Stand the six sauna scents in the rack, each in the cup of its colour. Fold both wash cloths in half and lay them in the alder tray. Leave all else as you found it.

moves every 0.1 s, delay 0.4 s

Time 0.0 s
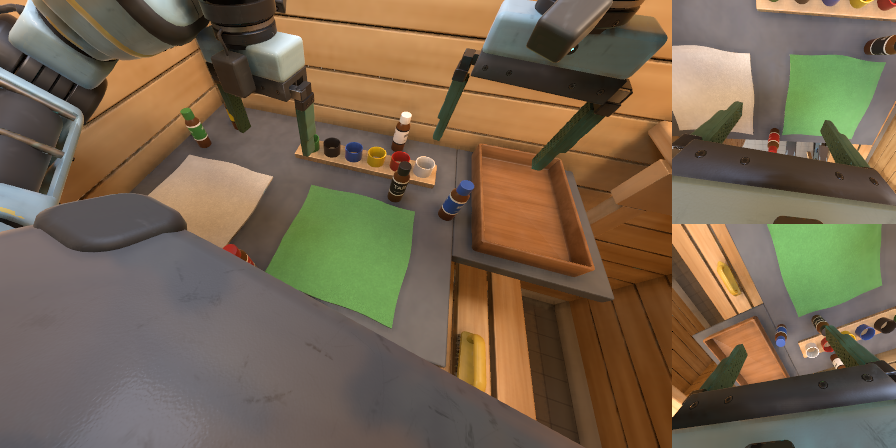C558 R545546308500600500411500545110e595515254 L473554323500600500589500455110e404533325 E528558

hold
E493499
E474496
E446491
E415486
E387482
E364479
E347476
E337474
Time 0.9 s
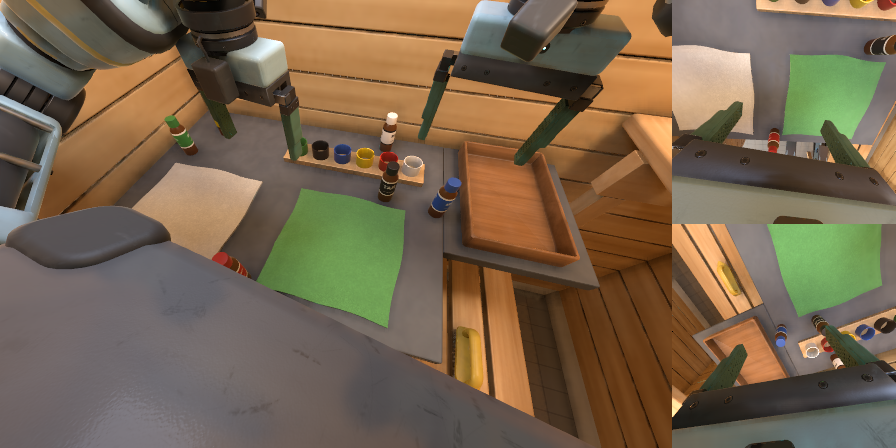C557 R538546312500600500407500537110e593515263 L465554320500600500593500463110e397533316 E522557

E336474
E344475
E360478
E383481
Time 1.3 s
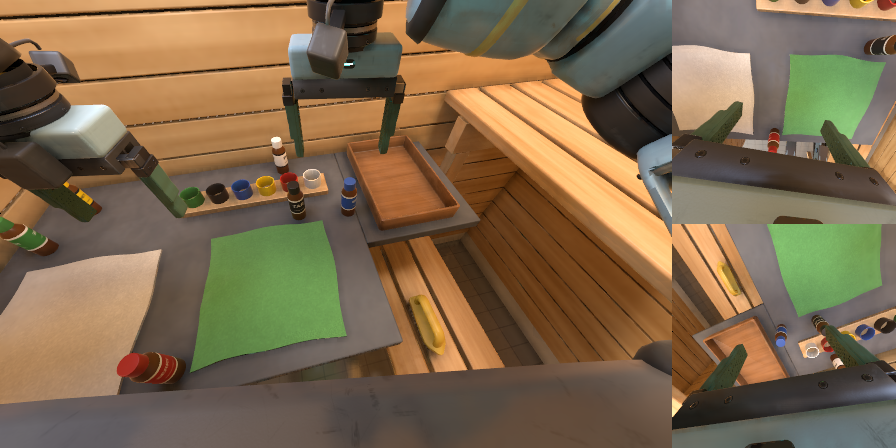C551 R484548319500600500403500476110e556517311 L420556283500600500597500524110e367535239 E487551

E411486
E444491
hold
hold
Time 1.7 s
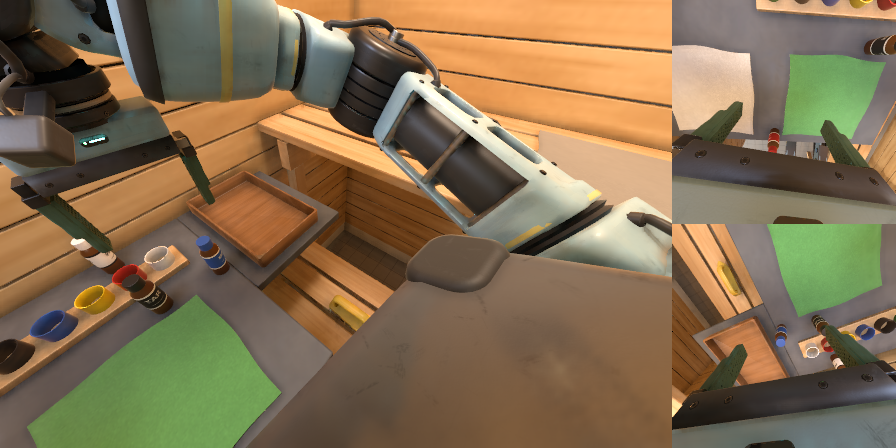C546 R437550294500600500433500426110e501519328 L404558229500600500567500574110e384537162 E453546

hold
hold
hold
hold
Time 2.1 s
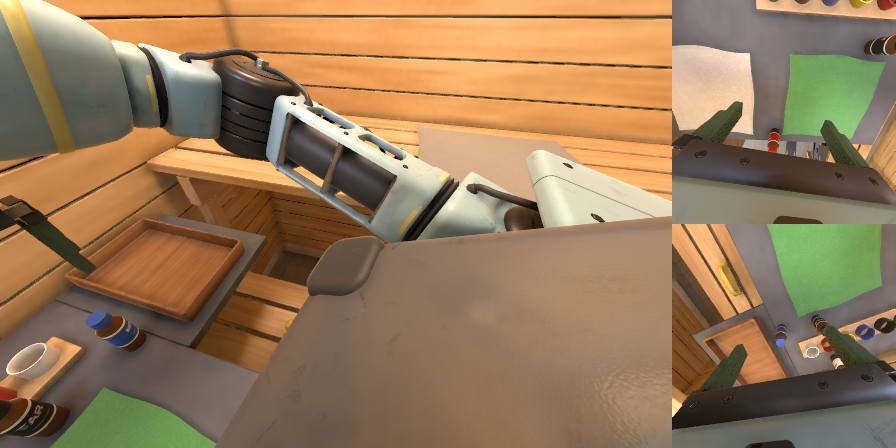C543 R419551271500600500459500409110e470520324 L408559199500600500541500591110e410538130 E435543

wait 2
R500500498499500500500
R501501495497500499500
R502501492495501499500e501501502
R503501490493501499500e502500503
R503501488491501498500e503500504
R504501484489502498500e502502504
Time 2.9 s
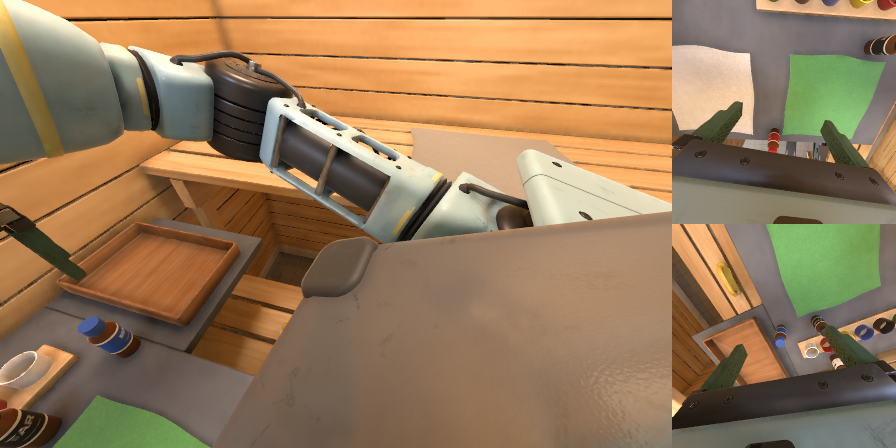C543 R419551270500600499460499408110e470520323 L408559198500600500540500592110e411538129 E434543

R504498481487503498500e502501504
R506497479485503496500e503503505
R506495477483504495500e503503505
R507492475482505495500e504502506
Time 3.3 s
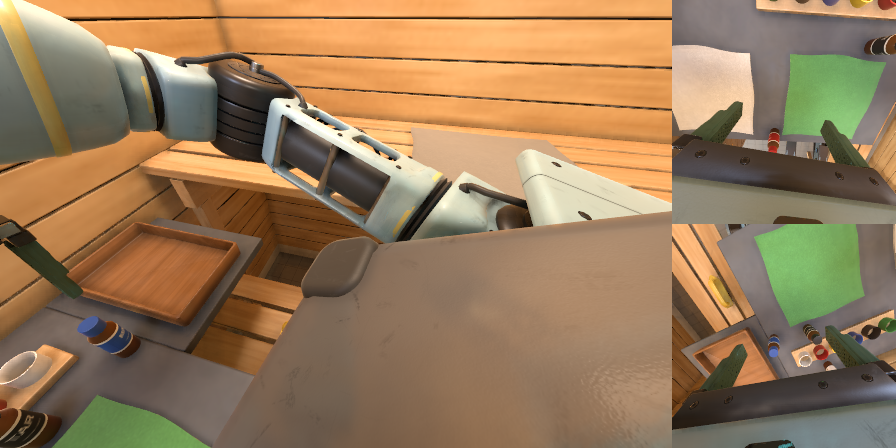C543 R420552264503599485458488410110e470521325 L408559198500600500540500592110e411538129 E434543

R507488473480506494500e504504507
R507485473478507493500e504504507
R506481473477508491500e505504508
R505476473476510490500e505504508
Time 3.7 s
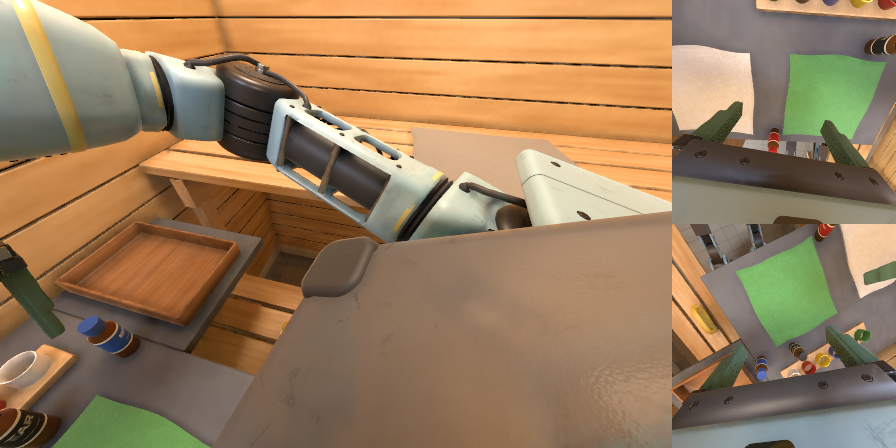C543 R423550256507593465452472417110e471521326 L408559198500600500540500592110e411538129 E434543

R503470474475511488500e506503508
R500468477474512486500e506507509
R496462481473514485500e506506509
R492459486472515483500e508504510
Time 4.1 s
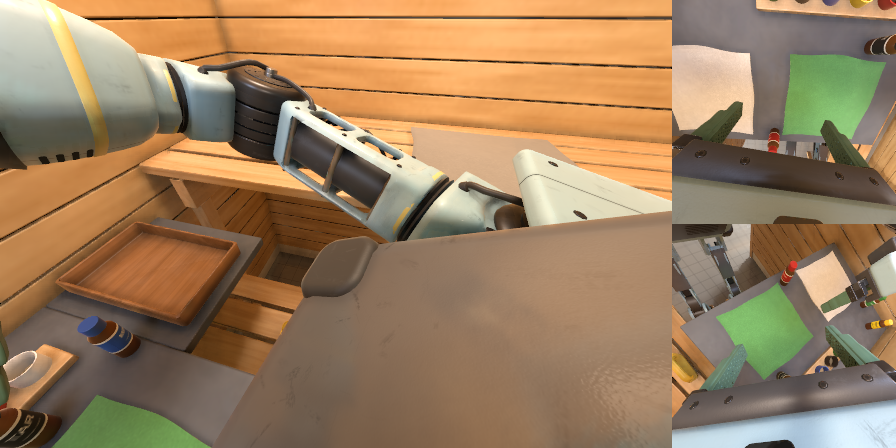C543 R426541243511573433437453438110e474523330 L408560198500600500540500592110e411538129 E434543

R488459492472516480500e508505510
R482457499472517479500e508506510
R477457505471518477500e508507510
R471461513472519474500e507508509
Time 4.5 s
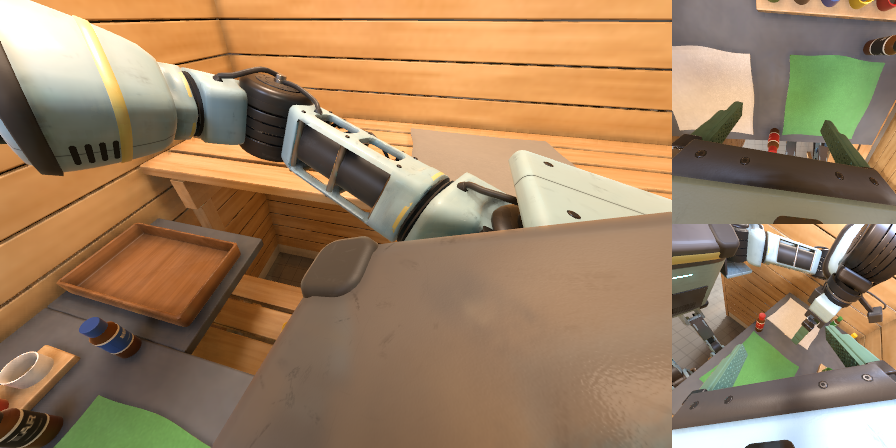C543 R425528235509544411419451468110e475525333 L408560198500600500540500592110e411538129 E434543

R467465520473519472500e508507510 Le500499500
R463472527473519471500e509506510 Le500499500
R460480533473520470500e509506511
R460487539475521470500e511503511
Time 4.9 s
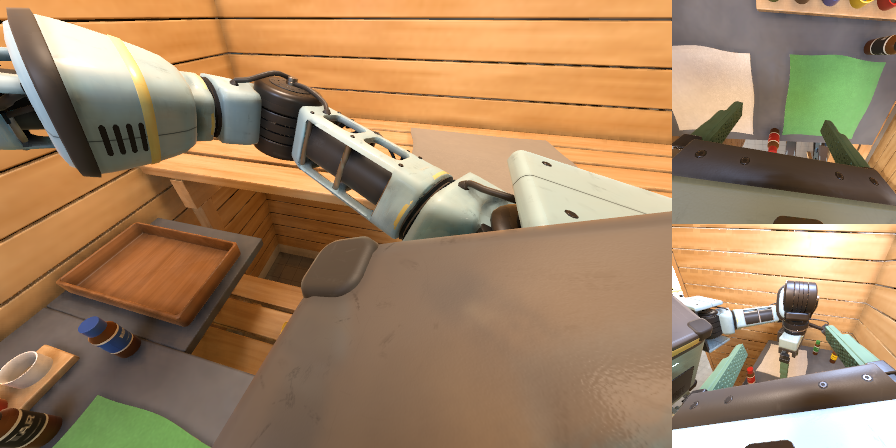C543 R417510235492504400403476507110e478527337 L408560198500600500540500592110e411539129 E434543

R463496542478521470500e513501511 Le499503502
R467503544481521471500e513498510
R472512544483521470500
R478518545484521470500e515496510
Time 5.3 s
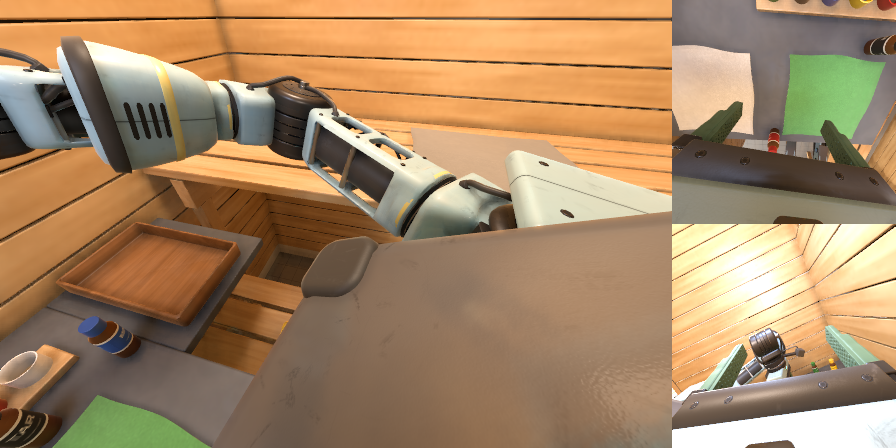C543 R398498249454476415413534537110e483529342 L408560198500600500540500592110e411538129 E434543

R484528544485520470500e513499509
R491534541487519469500e514498509
R500535538490518470500e515493508
R509538536493517471500e517491508
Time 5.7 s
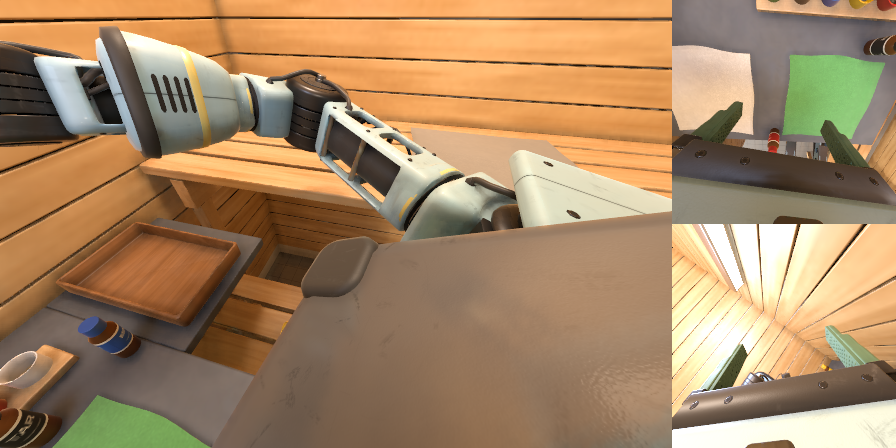C543 R387501266425482437446572544110e488527345 L408559198500600500540500592110e411538129 E434543

R517535533496515473500e518490508
R524534529498514473500e517491507
R529535526499512473500
R534536523499511473500
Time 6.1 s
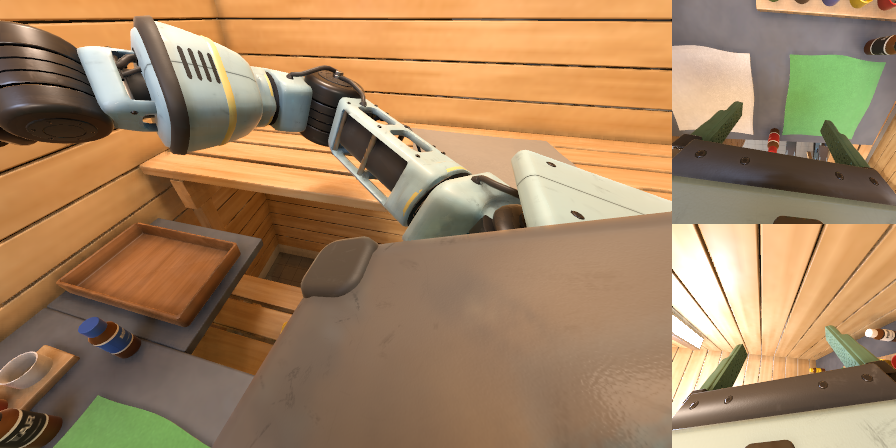C543 R385515283409511461495593537110e494526349 L408560198500600500540500592110e411538129 E434543

R539533521499510474500
R544531518500509474500
R546528515501508475500
R547525513501507476500
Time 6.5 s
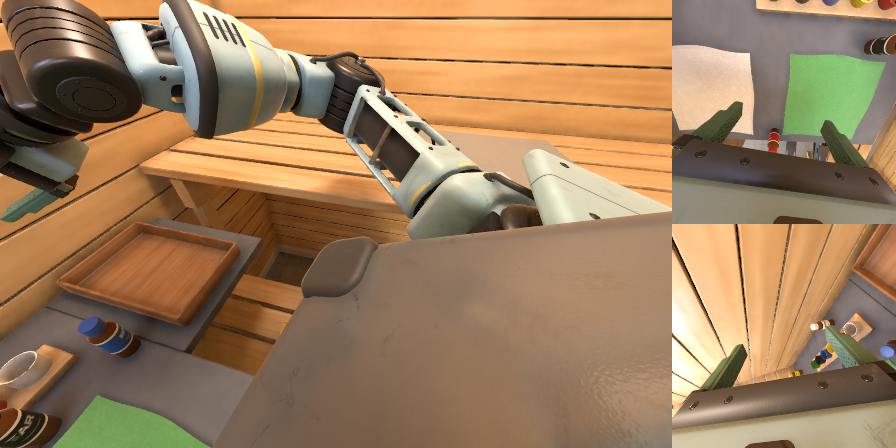C543 R395530296414546478539587530110e502523353 L408559198500600500540500592110e411538129 E434543

R548522512502505476500
R548518511502504477500
R546515509502503479500
R544512508502503481500
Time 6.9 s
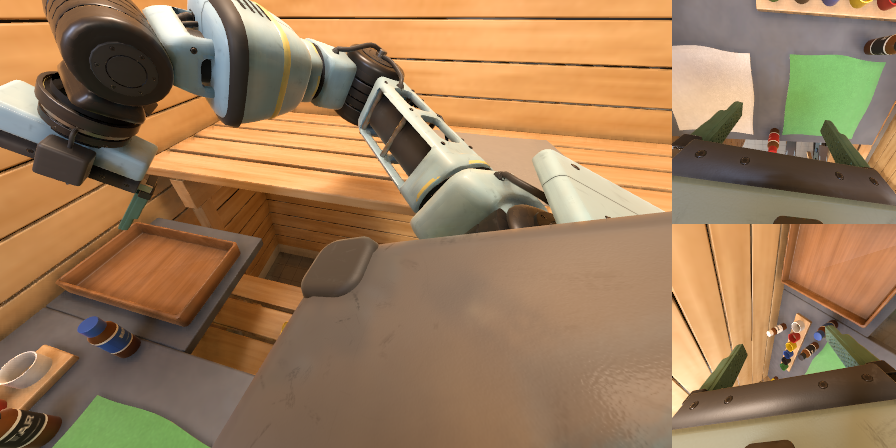C543 R414543303434574488571566523110e509520355 L408559198500600500540500592110e411538129 E434543

R542509507502502482500
R539506506502501484500e510495501
R536504505502501485500
R532503505502500487500
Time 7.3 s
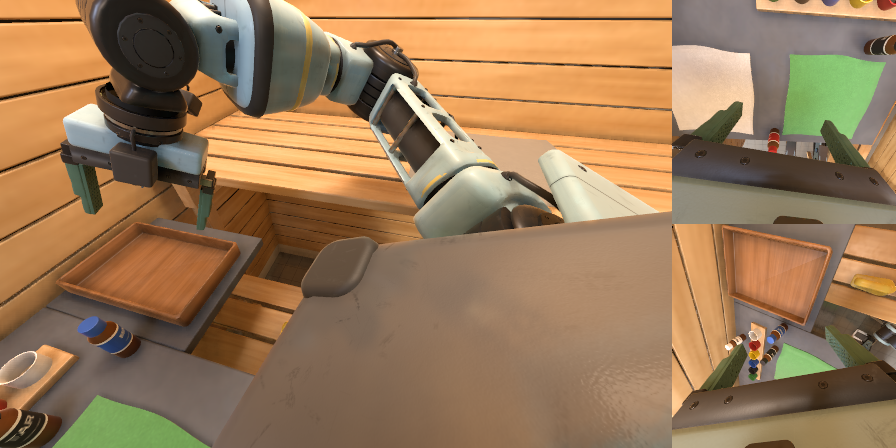C543 R437551308464593494591537520110e516519357 L408559198500600500540500592110e411538129 E434543

R528502504502500488500
R524501504502500490500
R519500503501500492500
R515500503501500494500
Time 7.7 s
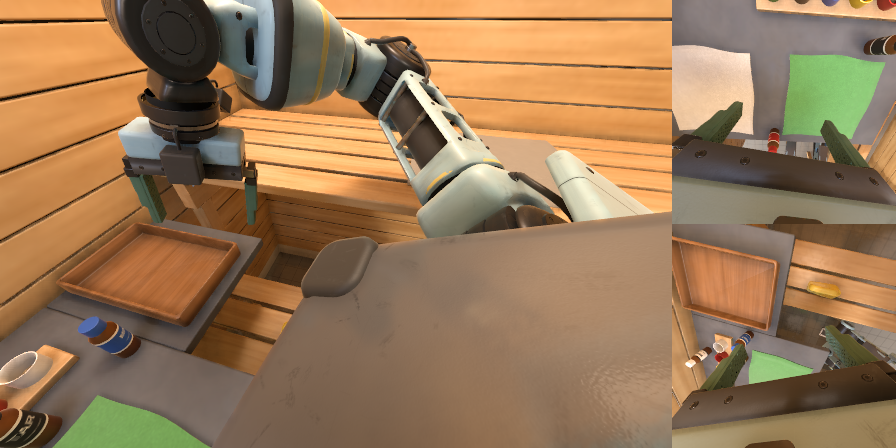C543 R452553310483598497597517519110e520518358 L408560198500600500540500592110e411538129 E434543

R511499502501500495500
R507500501
hold
hold
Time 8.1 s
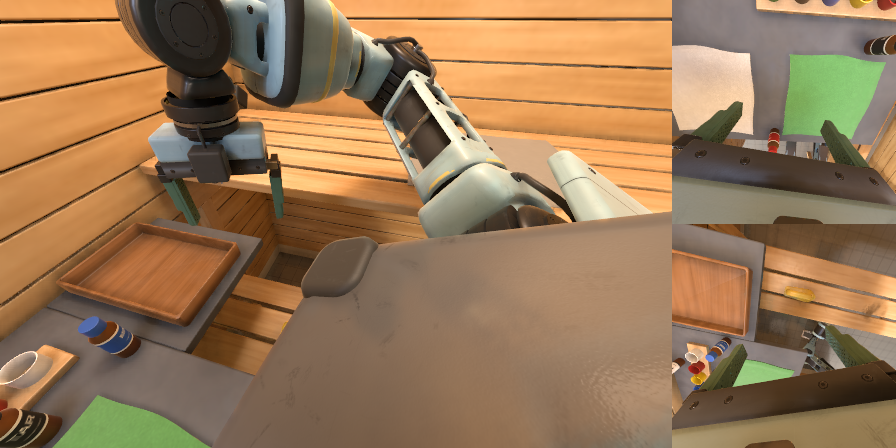C543 R462554312497600500598503519110e523518358 L408560198500600500540500592110e411538129 E434543

hold
E509501
E529504
E559508
E591512
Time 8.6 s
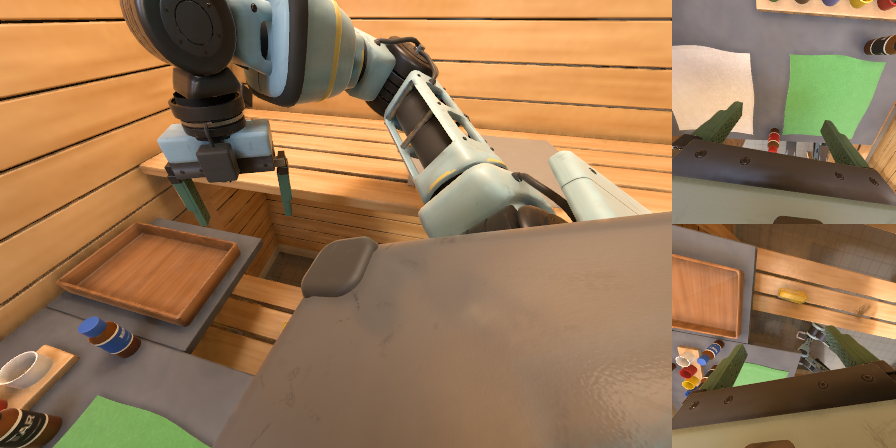C543 R464554312500600500598500519110e523518358 L408560198500600500540500592110e411538129 E434543

E620516
E642519
E656520
E661521
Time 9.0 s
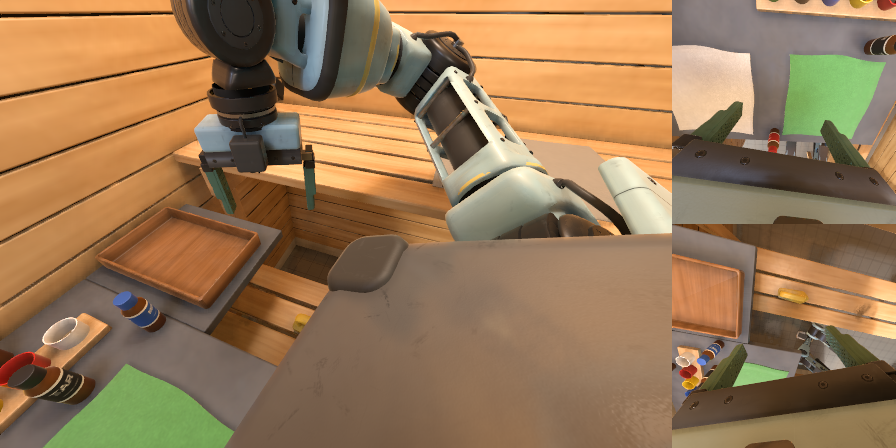C544 R476553317500600500600500505110e542518354 L405559212500600500553500585110e397538143 E442544

E657521
E643519
E621516
E593512
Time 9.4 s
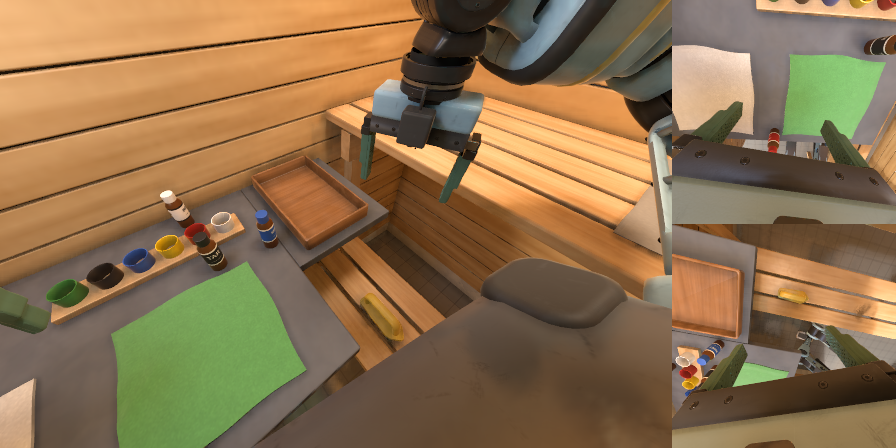C548 R530552314500600500585500448110e605516308 L412557268500600500592500540110e367536216 E477549

E558508
hold
hold
hold
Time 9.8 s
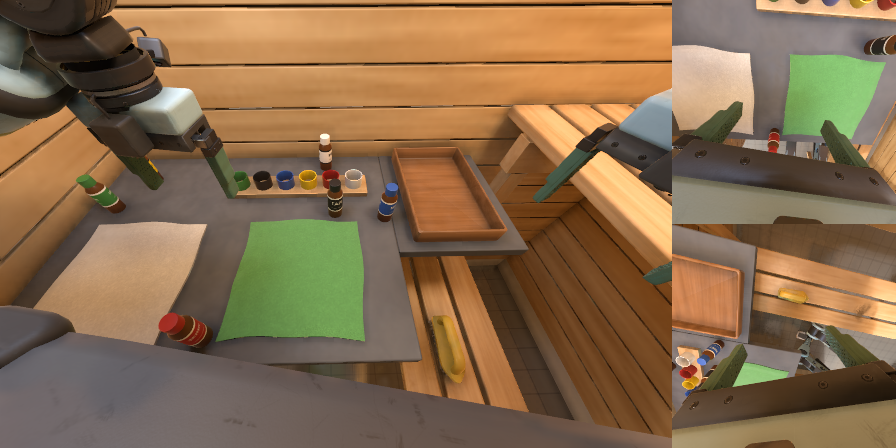C553 R573550282500600501541500409110e631515235 L449556311500600500598500481110e382535294 E512553

hold
hold
hold
L504501501501500500460
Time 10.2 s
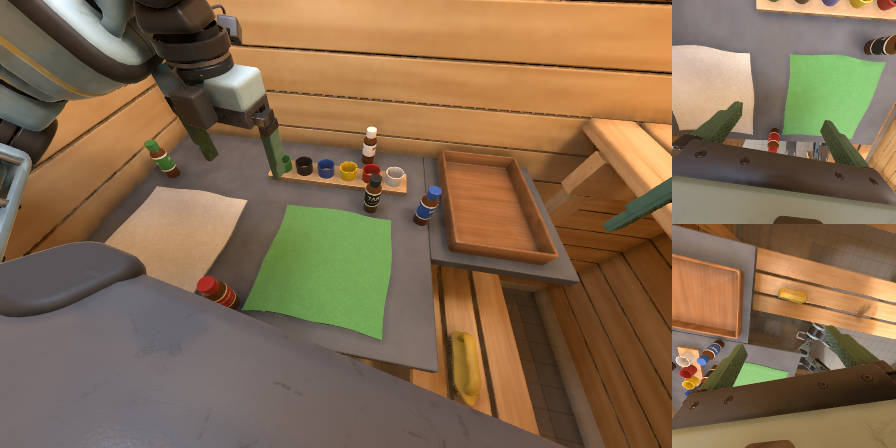C554 R580550271500600500527500404110e630514216 L462555318500600500594500467110e393534310 E520554

L508502502502500499460e505496502
L516503505503500499460e506491503
L523504507504500498469e511488505
L532506510506500498500e519485508
L538508512507500497500e524485509
L543507513509500497500e529488510
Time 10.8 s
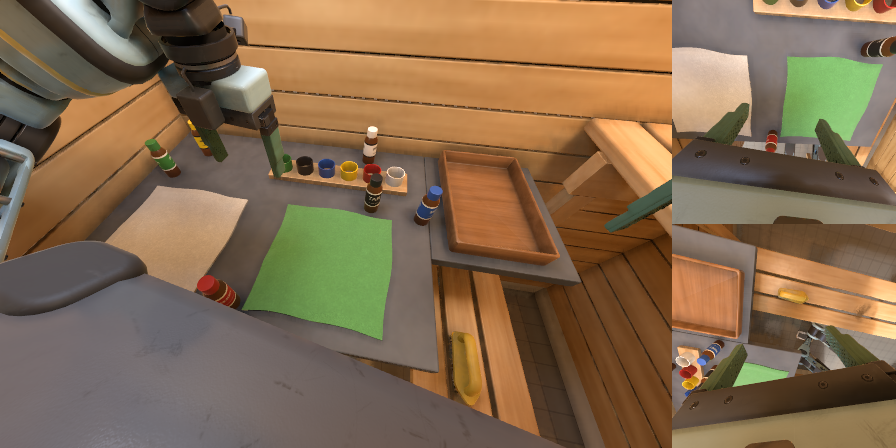C554 R580549271500600500527500404110e630514215 L464556319501600502594500467086e394533311 E520554

L545508513509500496500e533495511
L546509514509500496500e535500511
R500499500 L546509515509500496500
L546510514509500497500
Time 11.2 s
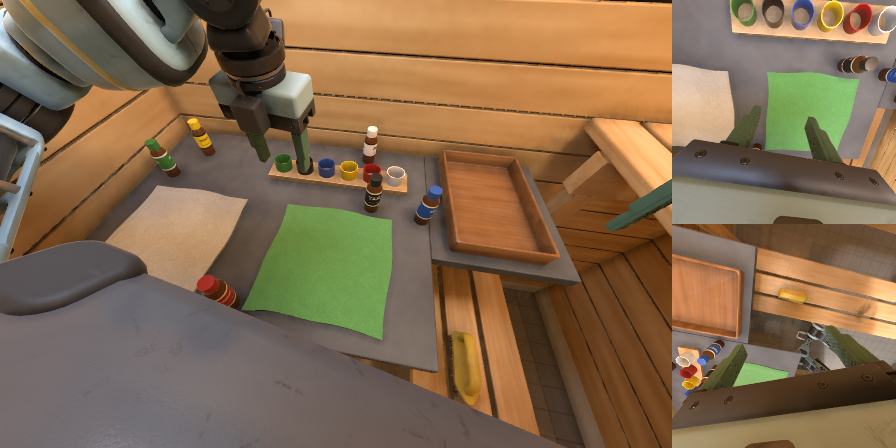C554 R580549271500600501527501404110e630514215 L478559323504599511594500467062e401528314 E520554

L544512513508500497500
L540517512507500497500
L534522511505500497500
L526523509
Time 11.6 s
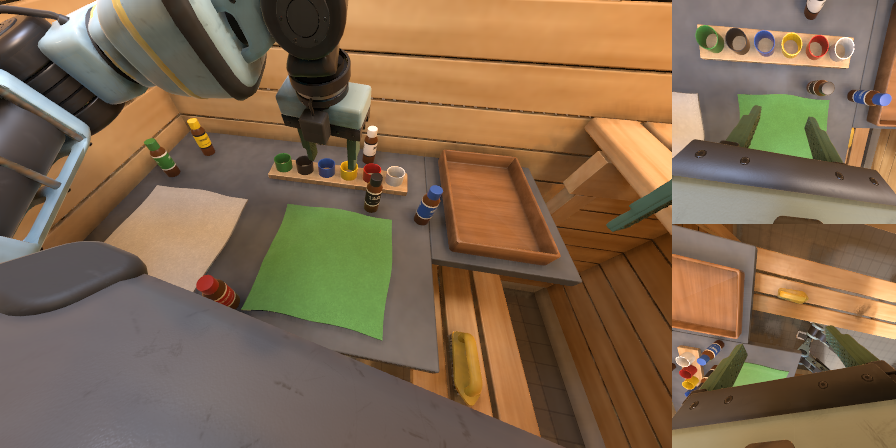C554 R580549271500600500527500404110e630514215 L498562329508597523594500467062e416526318 E520554

L518521507501500499500
L512515504
L507509502e505501500
L503504501
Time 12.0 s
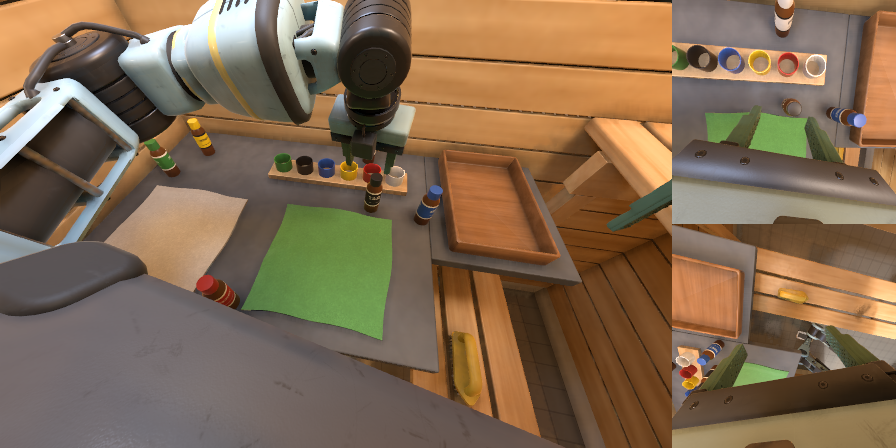C554 R580549271500600500527500404110e630514215 L514570334511594532594500467062e431529320 E520554

hold
hold
hold
L500502500
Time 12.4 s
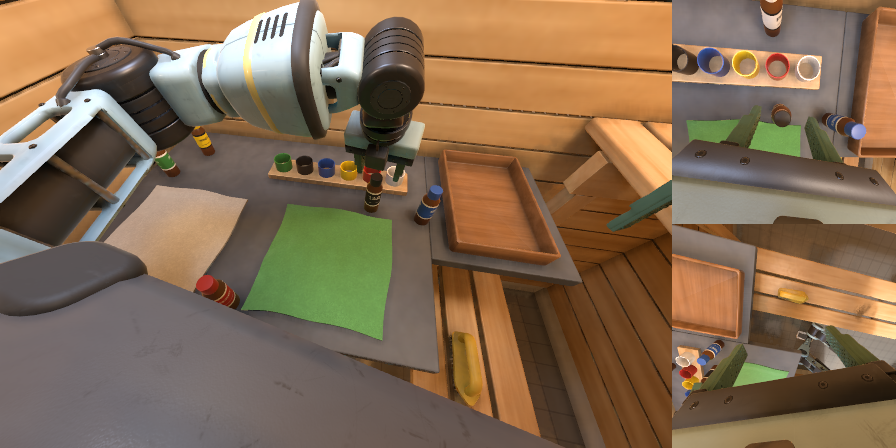C554 R580549271500600500527500404110e630514215 L518575336511594532594500467062e436532321 E520554

L500506500
L500511501
L499515501
L499519500
L500522500
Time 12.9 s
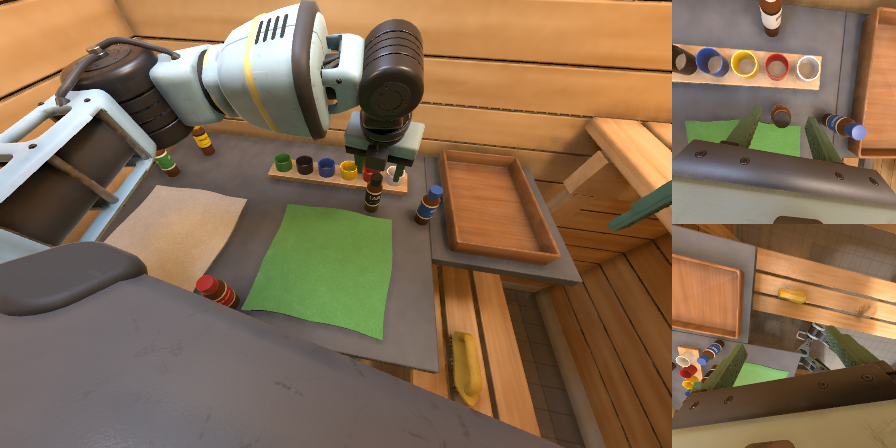C554 R580549271500600501527500404110e630514215 L518576336512594532594500467062e435532321 E520554

L500520500
L500517500
L500512500
L500508500
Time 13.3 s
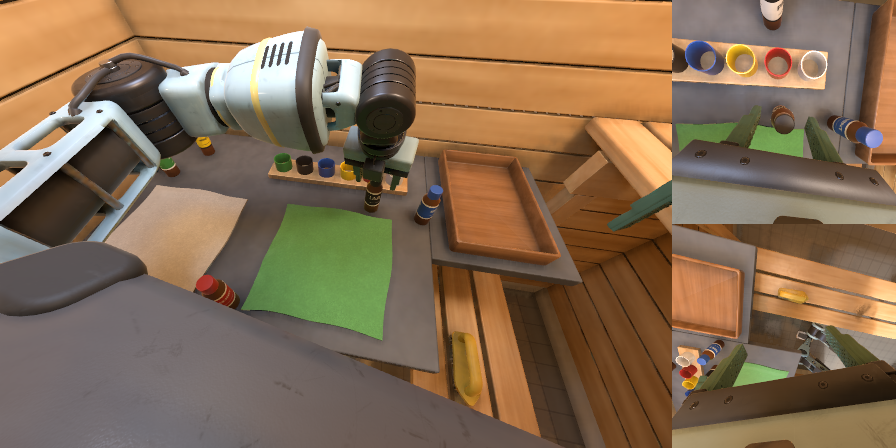C554 R580549271500600501527500404110e630514215 L518583336512594532594500467062e435535321 E520554

hold
L500501500
hold
hold
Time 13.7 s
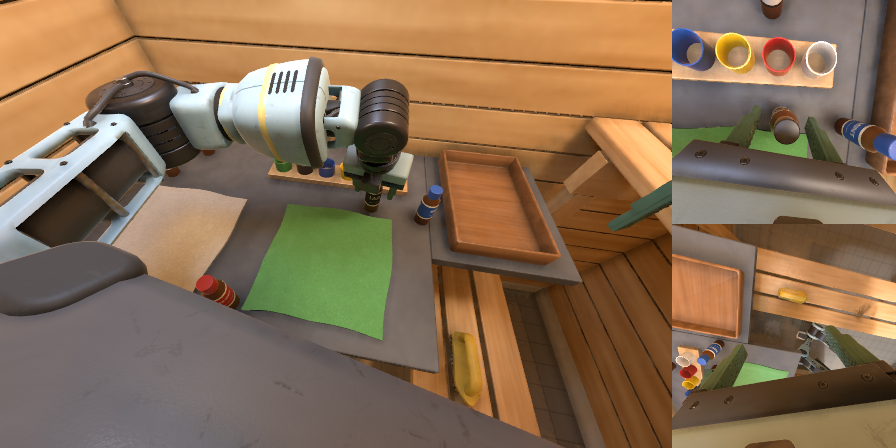C554 R580549271500600500527500404110e630514215 L518590336512594532594500467062e435540321 E520554

L500500500500500500493
hold
L500500500500500500493
hold
L500500500500500500493
